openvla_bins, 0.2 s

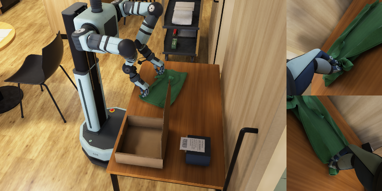R 5 -9 1631, 0 76 65, 92 26 -30, 0, tips 9 32 106, 14 42 105, 3 43 106, -11 39 103. L 112 -147 1757, 18 78 59, -91 -10 41, 0, tips 12 -31 106, 18 -42 105, 4 -42 106, -11 -38 102. Base. Camera 1869, -4 -76 -65

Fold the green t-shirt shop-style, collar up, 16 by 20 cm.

128 126 122 132 123 133 0 128 128 128 128 128 128 128 128 128 128 128 128 128 118 122 132 120 137 0 128 128 128 128 128 128 128 128 128 128 128 128 128 128 128
